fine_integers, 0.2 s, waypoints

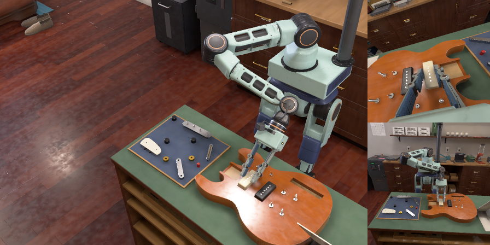R 545 139 914, 76 -1 -65, -2 -100 0, 34. Base. Camera 1390 715 2097, -51 -54 -67, -68 73 -7
54500,13901,91352,28473,-270,13167,3421,0,0,0

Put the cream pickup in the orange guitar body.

54519,13896,90595,28480,-288,13151,2441,37,33,-3
